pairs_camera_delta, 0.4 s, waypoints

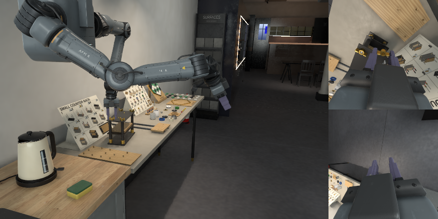R 267 -24 1145, 50 71 50, 2 56 -83, 33. L -333 49 1682, -2 96 26, -98 3 -19, 35. Base. Camera 690, 2 -96 -26

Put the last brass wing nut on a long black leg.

R: position x=+0 y=+1 z=+0 grip=-1 | L: position x=-16 y=-24 z=+27 rotation rx=+0.3 ry=-15.8 rz=-4.3 grip=-34
